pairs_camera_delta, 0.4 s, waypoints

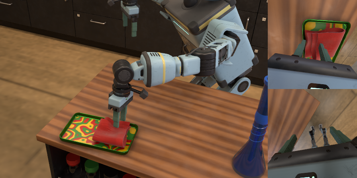R -20 -283 1600, -1 82 57, -35 -54 76, 110. L -54 122 1302, -7 88 46, -44 39 -81, 44. Camera 891, 1 -82 -57

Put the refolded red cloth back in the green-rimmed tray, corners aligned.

R: position x=+0 y=+0 z=+0 | L: position x=-6 y=-1 z=+0 rotation rx=-6.3 ry=-7.9 rz=-3.4 grip=-22
